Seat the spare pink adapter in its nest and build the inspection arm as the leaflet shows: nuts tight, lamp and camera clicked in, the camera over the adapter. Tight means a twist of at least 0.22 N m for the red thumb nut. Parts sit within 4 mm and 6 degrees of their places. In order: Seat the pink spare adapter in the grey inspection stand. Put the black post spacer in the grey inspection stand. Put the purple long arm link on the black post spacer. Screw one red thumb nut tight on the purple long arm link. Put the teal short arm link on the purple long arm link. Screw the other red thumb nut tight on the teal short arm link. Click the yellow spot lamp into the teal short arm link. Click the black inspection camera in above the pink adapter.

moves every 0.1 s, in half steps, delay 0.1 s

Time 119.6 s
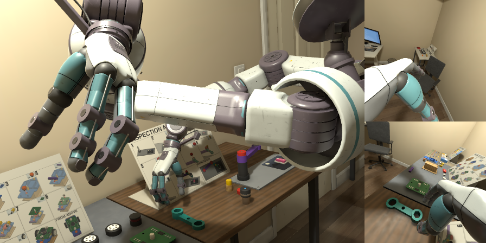C516 R474662578514598484426499433062t521517653i534599655m509599654e583566635 L460533359447569451433501574119t521514652i530370654m506370654e451550505

R503508499
hold
hold
hold
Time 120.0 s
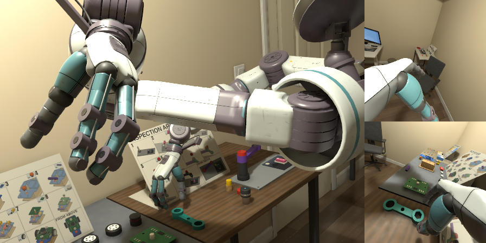C516 R474664577513598483424499435062t521517653i534599655m509599654e584566635 L460533359447569451433501574119t521514652i530370654m506370654e451550505

R503514497t500504500i500496500m500497500
R509528493502500501500i500498500m500499500
R513540488t501512499i499494499m500495499
R513540488t500501500i500498500m500498500
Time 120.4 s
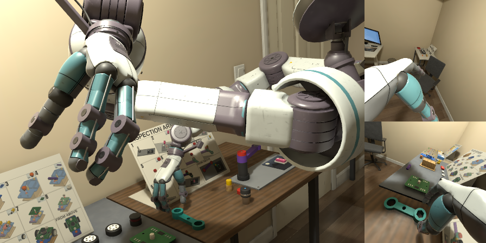C516 R475669576513598484424499435054t522522653i534596654m509597654e584568635 L460533359447569451433501574119t521514652i530370654m506370654e451550505

R510532491500498500500t500505500i500496500m500497500
R506518496t499496501i500501501m500500501
R503508499i500501500
hold
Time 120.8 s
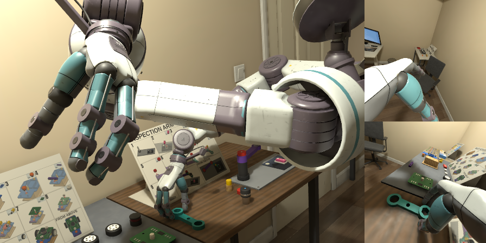C516 R477674575513598484424499434052t521522654i533594655m509595655e584570635 L460533359447569451433501574119t521514652i530370654m506370654e451550505

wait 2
Rt500505500i500497500m500496500
Rt500506500i500495500m500495500
Rt500506500m500495500
Rt500505500i500495500m500495500
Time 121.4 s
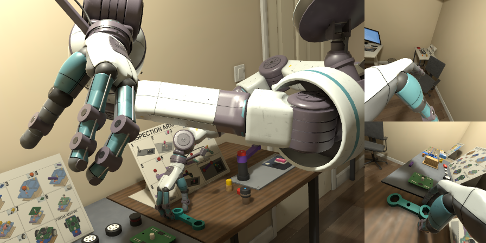C516 R477674575513598484424499434045t521526654i533591654m509591655e584570635 L460533359447569451433501574119t521514652i530370654m506370654e451550505

Rt500505499i500496500m500495500
Rt500505499i500496500m500495500
Rt500500499i500495500m500499500
hold
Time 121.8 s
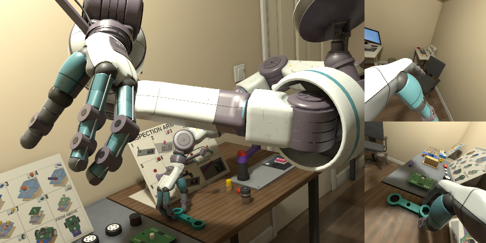C516 R477674575513598484424499434037t522530653i533587655m509587655e584570635 L460533359447569451433501574119t521514652i530370654m506370654e451550505

Rt500505499i500499500m500496499
Rt501518496i499495498m500492497
Rt502519496m500491497
Rt502519496i499493498m500491497
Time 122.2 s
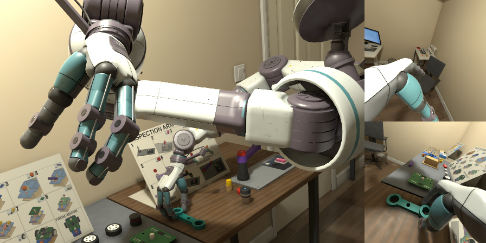C516 R477674575513598484424499434034t521531653i533585654m509586655e584570635 L460533359447569451433501574119t521514652i530370654m506370654e451550505

R500494500t502519496i499492499m500490497
R500486500
R500470500500498500500i499492498
R503454503500496500500
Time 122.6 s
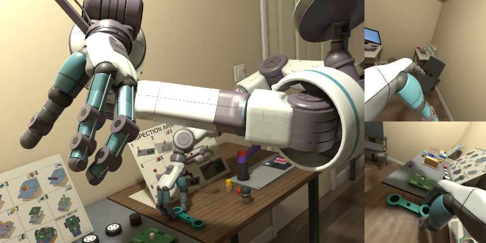C516 R477672575513598484425499434034t522531653i533585655m509586655e584569635 L460533359447569451433501574119t521514652i530370654m506370654e451550505

R515438517500492500500
R534426538500486500500
R554424558501480498500t501520495i499491498m499489496
R566430576499478497500t501523494i499490498m499487496
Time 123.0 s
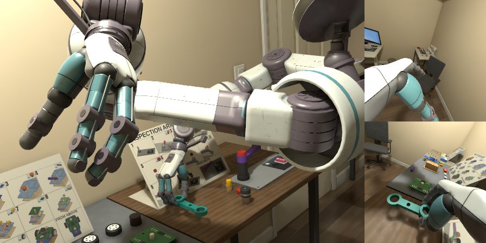C516 R482658580514598486430499429033t522531653i534585654m509586655e592561640 L460533359447569451433501574119t521514652i530370654m506370654e451550505

R574442584498478499500t502526492i499488497m499486495
R579450588498478499500t502527492
R581456589499476497500
R582462591500476496500m500485495
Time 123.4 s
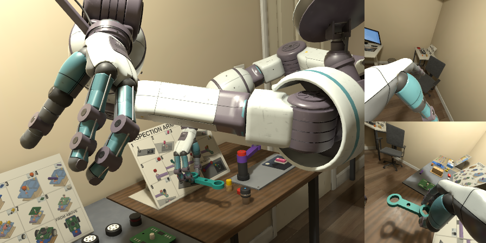C516 R498646598515598488442499418033t522532653i534585654m508586654e609559648 L460533359447569451433501574119t521514652i530370654m506370654e451550505

R584466592500478496500
R583470594499478497500
R585474595499476497500
R585476595499476497500e554488511
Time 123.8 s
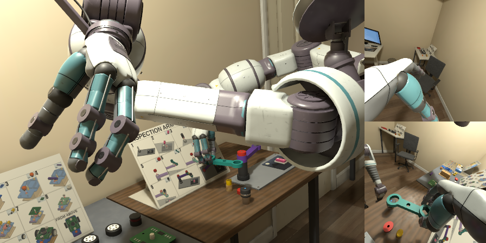C516 R515639618517598490457499410033t522532653i534584654m509586654e623558652 L460533359447569451433501574119t521514652i530370654m506370654e451550505

R586478593500478496500
R583480594501478496500
R585484595501476496500
R587486595501476498500
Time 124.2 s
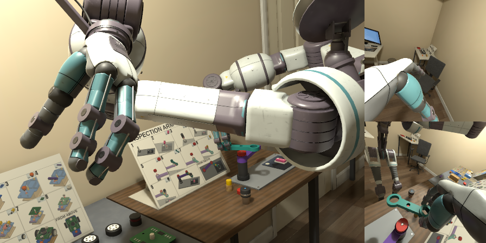C516 R533635638518598494472499404033t522532653i534584654m509586654e635556654 L460533359447569451433501574119t521514652i530370654m506370654e451550505

R587492595499478497500
R587496595501478496500e531500504
R582502591501478496500e525498502
R575506582501480496500e516500502
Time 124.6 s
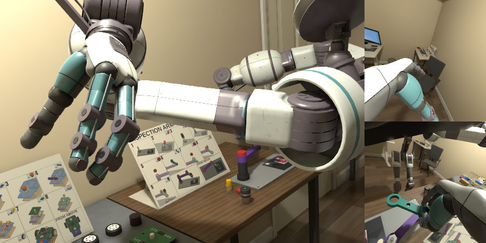C516 R551633658519598497488499401033t522532653i534584654m509586654e643557655 L460533359447569451433501574119t521514652i530370654m506370654e451550505

R560516565501484496500e513504501
R540524544501488498500
R521522523501492498500
R507512509
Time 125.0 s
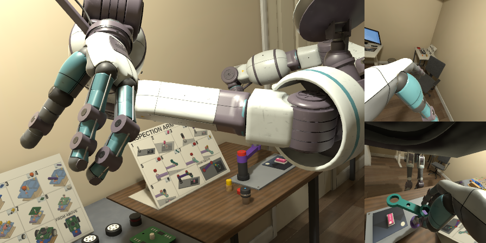C516 R563636670519598498499498400033t522532653i534584654m509586654e646559655 L460533359447569451433501574119t521514652i530370654m506370654e451550505

R499502502
hold
hold
hold
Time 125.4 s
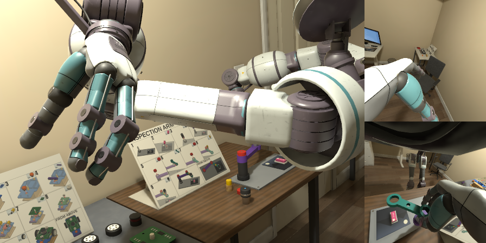C516 R563637671520598499500499400033t522532653i534584654m509586654e645559655 L460533359447569451433501574119t521514652i530370654m506370654e451550505

hold
hold
R502502501500502500500
R504504501498506499500
R507506503498508499500
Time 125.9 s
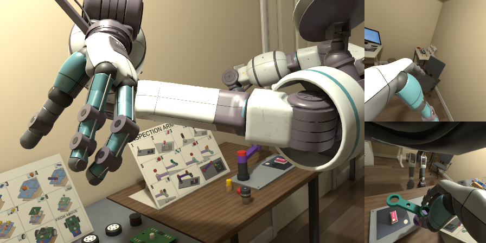C516 R563637671521598498498499400033t522532653i534584654m509586654e646559655 L460533359447569451433501574119t521514652i530370654m506370654e451550505

R506508502498508499500
R504510500
R503510499
R502510501
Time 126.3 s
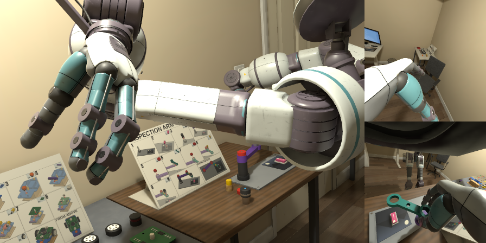C516 R564639671521598497494498400033t522532653i534584654m509586654e647560655 L460533359447569451433501574119t521514652i530370654m506370654e451550505

R500512500
R500512500t503527492i498488497
R500510500
R500510500
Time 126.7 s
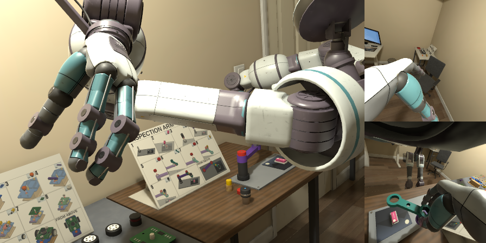C516 R564642671521598497494498400033t522532653i534584654m509586654e646562655 L460533359447569451433501574119t521514652i530370654m506370654e451550505

R500510500
R500510500
R500510500
R500510500
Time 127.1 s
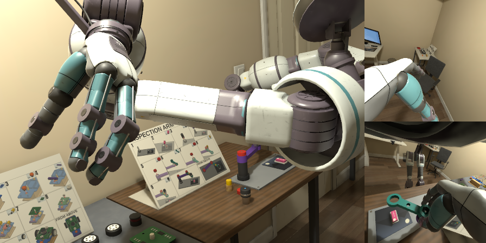C516 R564644671521598497494498400033t522532653i534584654m509586654e646563655 L460533359447569451433501574119t521514652i530370654m506370654e451550505

R500510500
R502512501
R502512501
R502512501
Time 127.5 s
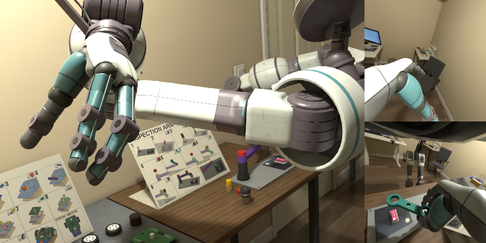C516 R564646671521598496494498400033t522532653i534584654m509586654e646564655 L460533359447569451433501574119t521514652i530370654m506370654e451550505

R500510500
R500510500
R499508502
hold
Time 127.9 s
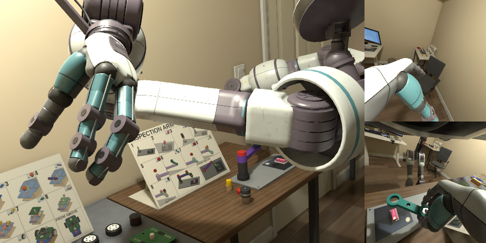C516 R564648671521598496494498400033t522532653i534584654m509586654e646565655 L460533359447569451433501574119t521514652i530370654m506370654e451550505

R502502501
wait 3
Rt502514497i499494499m500492498
Rt500499500i500499500m500499500
Ri500501500m500501500
hold
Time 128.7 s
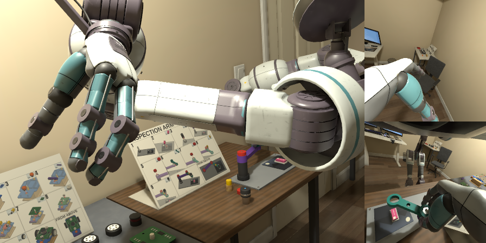C516 R564649671521598497494498400037t522530653i534586655m509588655e646565655 L460533359447569451433501574119t521514652i530370654m506370654e451550505

Rt500500499i500501500m500501500
Rt500499500i500501500
Rt500495500i500505500m500504500
Rt500491501i499509500m500508500
Rt500493500i499507500m500508499
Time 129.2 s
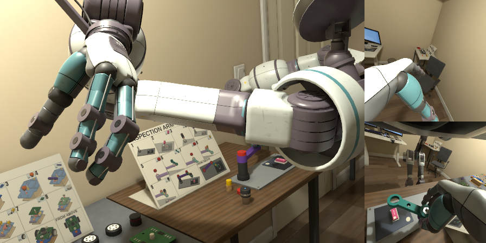C516 R565649671521598497494498400046t522526653i534591655m509592655e646565655 L460533359447569451433501574119t521514652i530370654m506370654e451550505

Rt500496500m500503499
hold
hold
R498490499
R498474499
